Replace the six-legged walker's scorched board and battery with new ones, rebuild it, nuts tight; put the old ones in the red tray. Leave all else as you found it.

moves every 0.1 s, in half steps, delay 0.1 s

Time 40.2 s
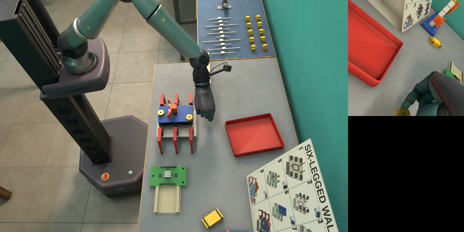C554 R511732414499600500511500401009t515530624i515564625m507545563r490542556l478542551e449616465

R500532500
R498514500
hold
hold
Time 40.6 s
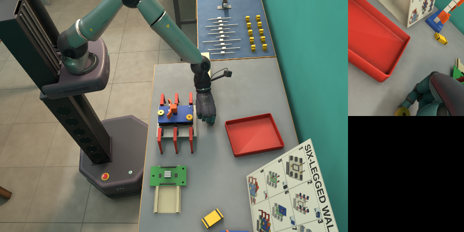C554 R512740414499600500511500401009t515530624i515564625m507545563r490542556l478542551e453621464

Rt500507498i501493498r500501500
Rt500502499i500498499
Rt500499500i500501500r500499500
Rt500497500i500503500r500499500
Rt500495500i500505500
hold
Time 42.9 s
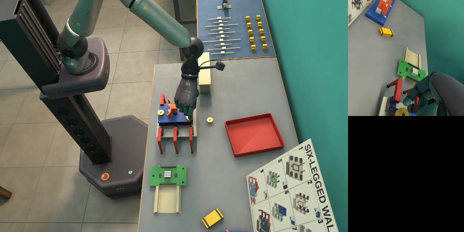C554 R494710403500600500468500405020t515522625i515572626m506544574r490540566l479539560e437603461

R494528497
hold
hold
hold
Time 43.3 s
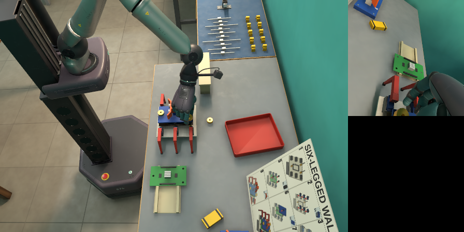C554 R492715402500600500463500407020t515522625i515572626m506544574r490541566l479539560e440606460

R498498500502500502500t501494500i500505500
R501498504t500483500i499517500
R506498511503502506500t500478500i499522500
R509498521503502510500i500516500
R514498530506500511500
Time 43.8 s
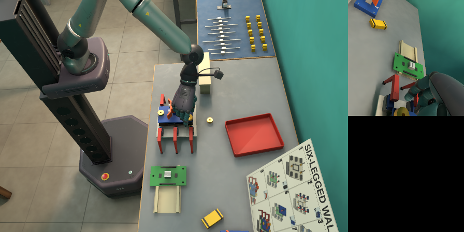C554 R492715402499600501463500407035t515513625i515582626m506544574r490540566l479539560e440606460

R519498534506500513500
R529498535
R538498531
R536498528
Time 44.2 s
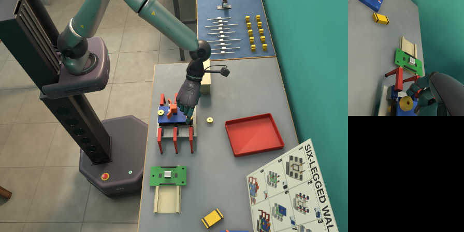C554 R495714408492600504462500407054t515500625i515594626m506544574r490540566l479539560e443609461

R527498525
R515498522
R505500520i499496500
R496500515500500500500i499497500
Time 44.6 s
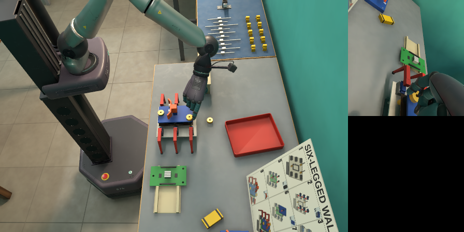C554 R501714412491600504463500407055t515500625i516596626m506544574r490540566l479539560e445611462

R486498514i499499500
R474498514i500501500
R461498513
R459500507i498503499
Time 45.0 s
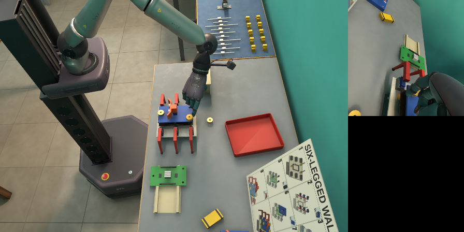C554 R500714415491600504463500407053t515500625i516591626m506544574r490540566l479539560e444610464

R462500499i497505499
R472498488i498507499
R479498479i498509499
R489498475i499509498
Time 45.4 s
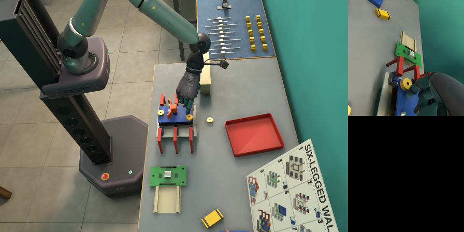C554 R494714417491600504463500407052t515500625i515589626m506544574r490540566l479539560e441607465

R499498478i500508498
R514498480
R522500483i501502500
R530500486i502500500
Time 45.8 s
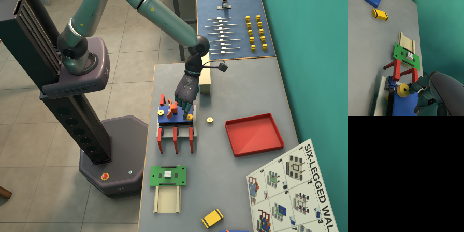C554 R493714413491600504462500407056t515500625i513598624m506544574r490540566l479539560e442607464

R535498489i504498501
R533498502i504494502
R526498513i504491503
R514500518i502491502
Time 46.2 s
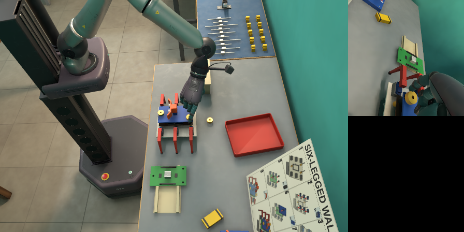C554 R499714411491600504462500407058t515500625i515602624m506544574r490540566l479539560e445610462

R507500519i500492502
R496500515i499497500e498498500
R488498514i498500500
R472498514i498502500
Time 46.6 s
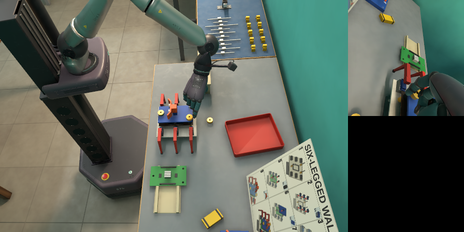C554 R501714414491600504463500407054t515500625i516592626m506544574r490540566l479539560e445611463

R461498513i498502500
R459500507i498504499
R464500499i497506498
R472500488i498508498
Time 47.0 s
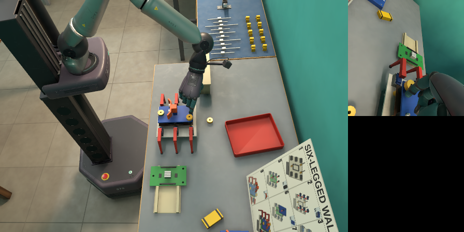C554 R497714416491600504463500407052t515500625i516589627m506544574r490540566l479539560e442608465

R479498481i498509498
R489498477i499509498
R499498478i500508498
R514498482i501503499
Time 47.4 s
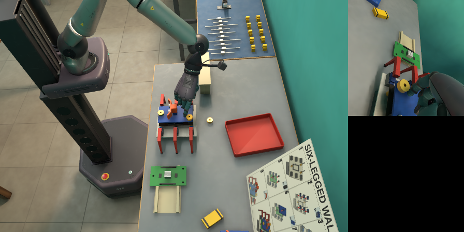C554 R492714415491600504463500407055t515500625i513596625m506544574r490540566l479539560e441606464

R522498485i502499501
R532498486i503497502
R537498489i503494502
R534500500i504491503
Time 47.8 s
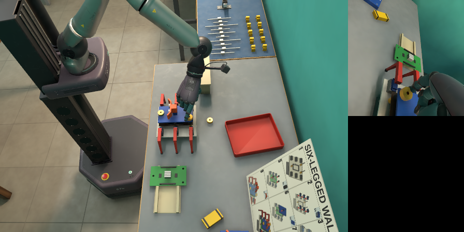C554 R495714411490599504462500408058t515500625i512602623m506544574r490540566l479539560e443609463

R526500511i503489502
R514498518i502489502
R505498520
R496498517i499498500
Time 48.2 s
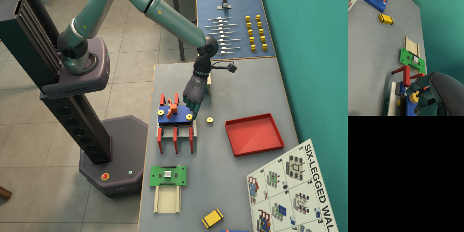C554 R501714412491599504462500407054t515500625i517593626m506544574r490540566l479539560e445611463

R486498514i498503500
R474498514
R462498515
R457498510i497504499
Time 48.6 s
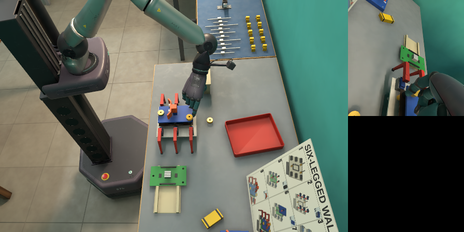C554 R500714415491600504463500407053t515500625i517591627m506544574r490540566l479539560e444610464

R464500499i497506498
R474498487i498508498
R479500479i498509498e494494487
R487500477i499509498
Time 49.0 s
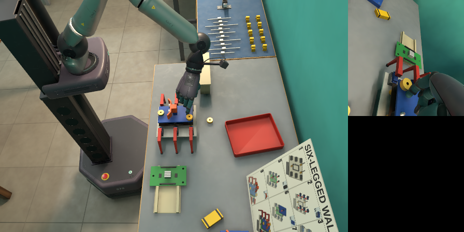C554 R494714416491600504463500407052t515500625i514590626m506544574r490540566l479539560e441607465

R499500478i500509498
R514500482i501503499
R523498487i501497501
R519498491i502495502
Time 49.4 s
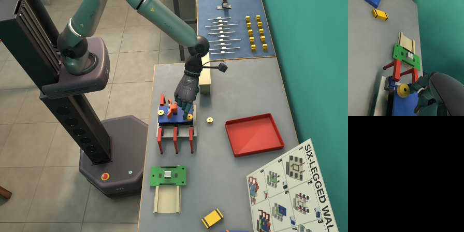C554 R493714413491600504462500407057t515500625i513599624m506544574r490540566l479539560e441607463

R514498496i503493502
Ri504491503
R504500501i504489503
Ri504488503
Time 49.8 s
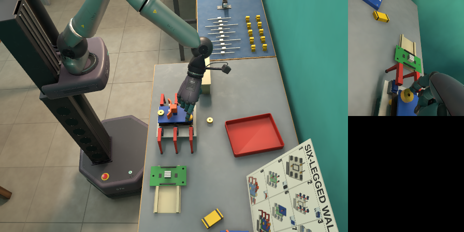C554 R495714411490599504462500408058t515500625i513601624m506544574r490540566l479539560e443609462

Ri503487502
Ri503486502
Ri502485502
Ri502484502
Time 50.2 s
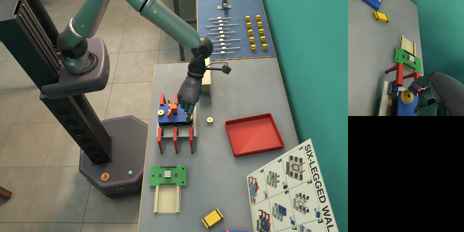C554 R495714411490599503462499408057t515500625i515600624m506544574r490540566l479539560e443609462

Ri502484502
Ri501483502
R513500506i501482502
R525500505
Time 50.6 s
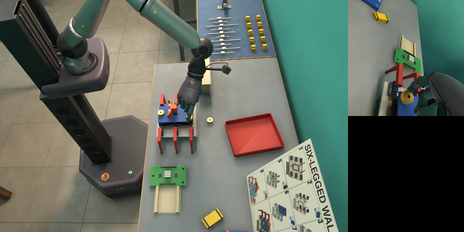C554 R495714410490599503462499408057t515500625i516599625m506544574r490540566l479539560e443609462

R529500508i501481502
R526500517i501481502
R515500522i499485501
R507498519i499500500
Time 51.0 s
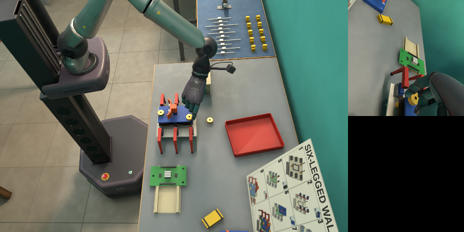C554 R500714411491600504463500407049t515500625i517584627m506544574r490540566l479539560e445611462

R496498517i498511499
R488500514i499514499
R476500513i499510499
R463500513
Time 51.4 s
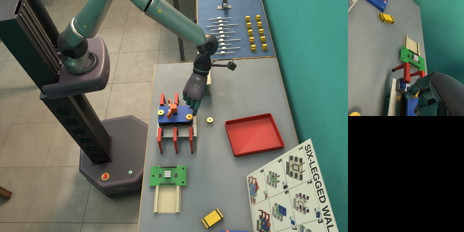C554 R501714414491600504463500407051t515500625i515587626m506544574r490540566l479539560e445610464

R457500510i498505499
R460500501
R472500489i498508499
R479500481i498509498
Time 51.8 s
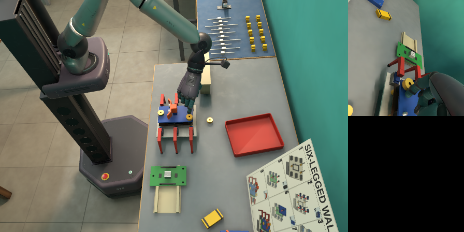C554 R495714417491600504463500407052t515500625i516589626m506544574r490540566l479539560e442607465

R487500477i499509498
R497498478i500508498
R510498481i501505499
R522498485i501499501
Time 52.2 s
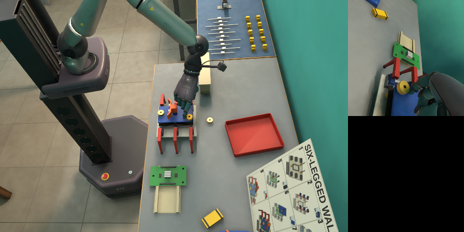C554 R492714414491600504463500407056t515500625i514598624m506544574r490540566l479539560e441607464

R531498488i502497501
R537498489i502494502
R534498500i503491502
R528498511i503489502
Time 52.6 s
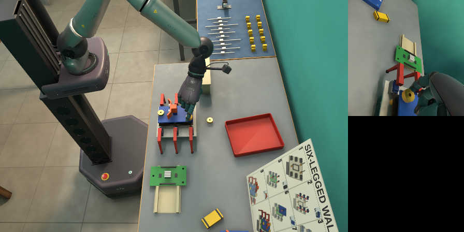C554 R496714411491599504462500408059t515500625i513602624m506544574r490540566l479539560e444609463

R516498518i502489502
R507500521i501490502e502502500
R498500518
R490500515i499502500
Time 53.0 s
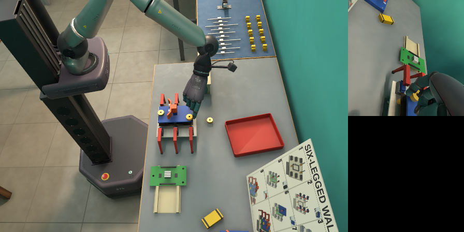C554 R501714413491600504463500407053t515500625i516591626m506544574r490540566l479539560e445611463

R476500513
R464500515i498504499
R459498509i498504499
R462498501i497506499
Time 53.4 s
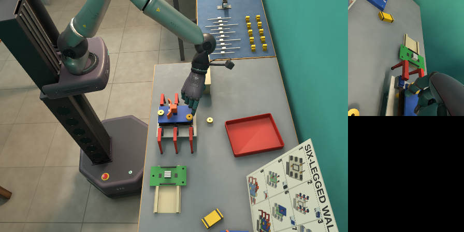C554 R498714416491600504463500407052t515500625i517589627m506544574r490540566l479539560e443609464

R472498488i498508498
R479498479i498509498
R487498476i499509498
R497498476
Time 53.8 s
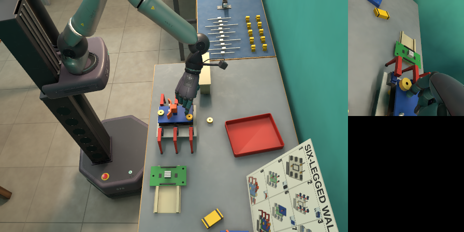C554 R493714416491600504463500407053t515500625i514591626m506544574r490540566l479539560e441606464

R512498480i501505499
R522500485i501498501
R529498488i502496501
R535498491i503493502
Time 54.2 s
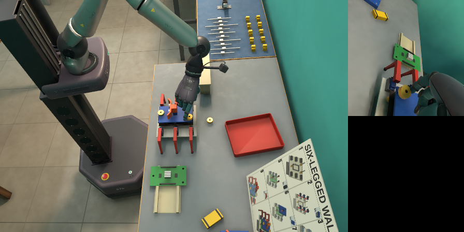C554 R494714412491600504462500407058t515500625i513601624m506544574r490540566l479539560e442608463

R534498502i503491502
R528500512i503489503
R517500520i502489502
R509500523i501490502
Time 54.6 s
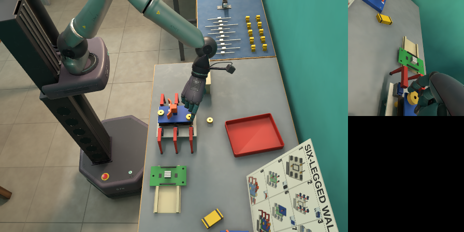C554 R499714411491600504462500407057t515500625i515600624m506544574r490540566l479539560e445611462

R498498518i500495500
R490498513i499502500
R476498513i498505499
R464500515
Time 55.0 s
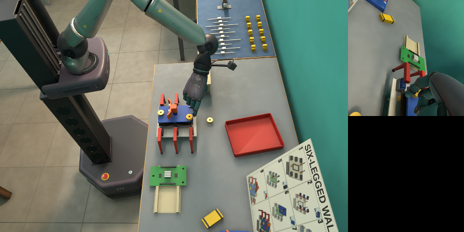C554 R500714415491600504463500407052t515500625i516590626m506544574r490540566l479539560e445610464

R461498509
R464498501i498506499
R472498489i498507499
R479498481i498508499
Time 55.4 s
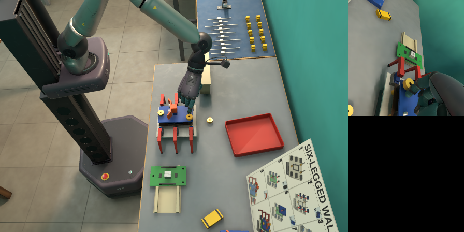C554 R495714417491600504463500407052t515500625i516589626m506544574r490540566l479539560e442607465

R487498476i499509498
R497498476
R509500479i501507498
R522500481i502505499
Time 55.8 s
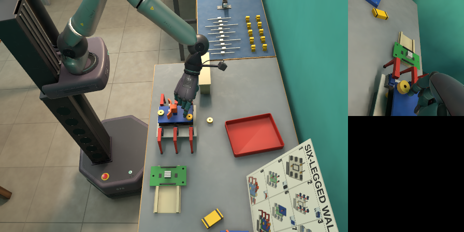C554 R492714414491600504463500407054t515500625i513594625m506544574r490540566l479539560e441606464

R520498485i503503500
R515498492i504499501
Ri504495502
Ri504493502
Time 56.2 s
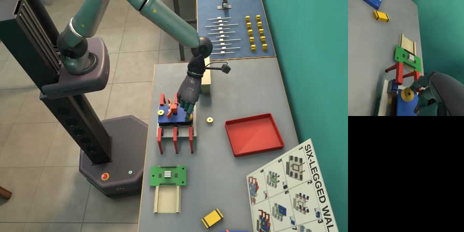C554 R495714411491599504462500408059t515500625i513603623m506544574r490540566l479539560e443608463

Ri503491502
Ri502489502
Ri501488503
Ri501488503
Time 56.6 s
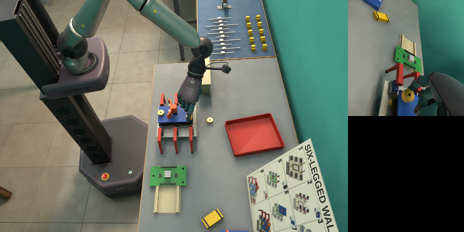C554 R495714411491599504462500408058t515500625i516601624m506544574r490540566l479539560e443609463

Ri501487503
R512500502i501486502
R524500501i501485502
R531500506i501484502e513516490
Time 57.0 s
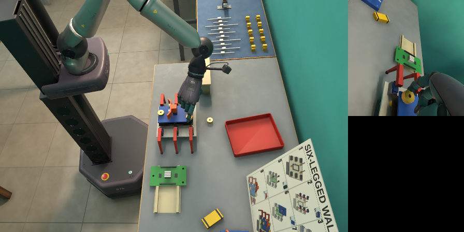C554 R495714410491599503462500408057t515500625i516600625m506544574r490540566l479539560e443609463

R528500514i501484502
R515500520i499486501
R507500519i499494500
R498500516i498507499
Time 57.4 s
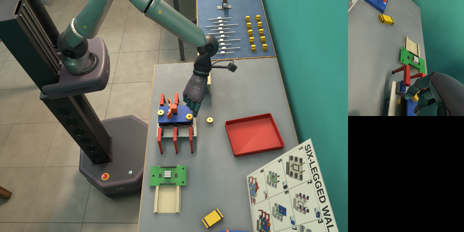C554 R501714413491600504463500407049t515500625i516583626m506544574r490540566l479539560e445611462

R490500513i499510499
R476498513i499509499
R465496513
R461498509i498505500
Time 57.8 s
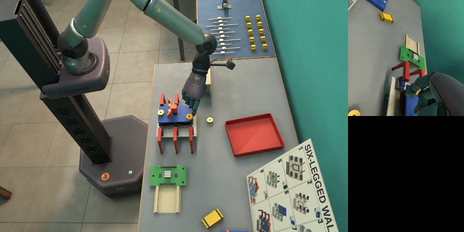C554 R499714415491600504463500407052t515500625i517590626m506544574r490540566l479539560e444610464

R464498503i497507499
R470500490i497508499
R477500479i498509498
R487500476i499509498
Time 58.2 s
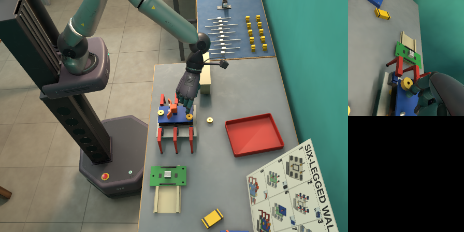C554 R494714417491600504463500407052t515500625i515590626m506544574r490540566l479539560e441607465

R497498476i500509498
R512498480i501507499
R522498481i502505499
R530500486i502500500
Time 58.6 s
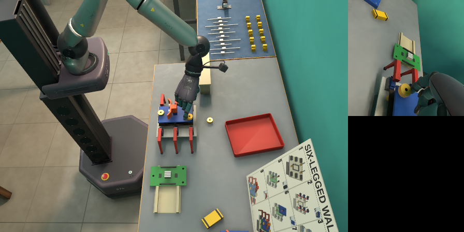C554 R494714412491600504462500407058t515500625i513601624m506544574r490540566l479539560e441607463

R535500491i503496501
R532498500i502493502
R523498509i501492502
R512498515i500493501
